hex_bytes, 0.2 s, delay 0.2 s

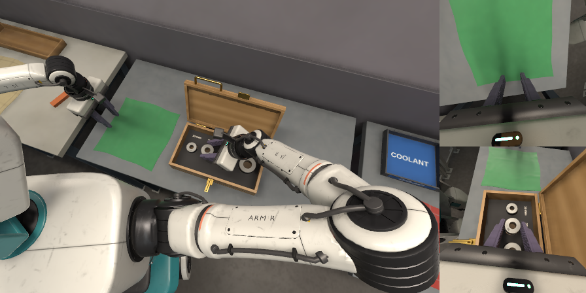R -51 667 248, -54 80 26, 42 0 91, 44. L -424 684 382, 0 100 0, -35 0 -94, 42. Base. Camera 725, -1 93 36, 100 1 0

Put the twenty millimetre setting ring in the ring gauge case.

7E7801820800800800BEC800800800800800800AB9800800800
